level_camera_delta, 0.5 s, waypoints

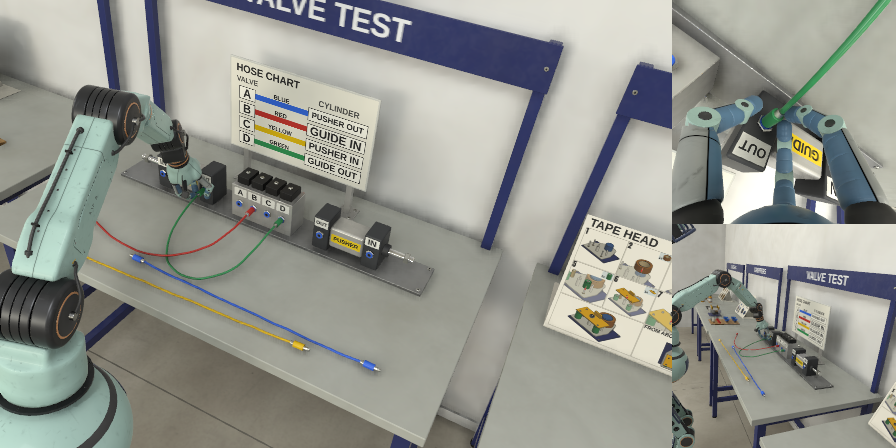R -303 964 1371, 18 91 37, -95 7 30, 21, tips 0 -35 147, 8 5 147, -10 6 147. Base. Camera 1032, 6 60 80, 99 -11 0

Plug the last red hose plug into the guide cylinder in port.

R484469486500498501499t500501500i500500500m500500499 B500500500
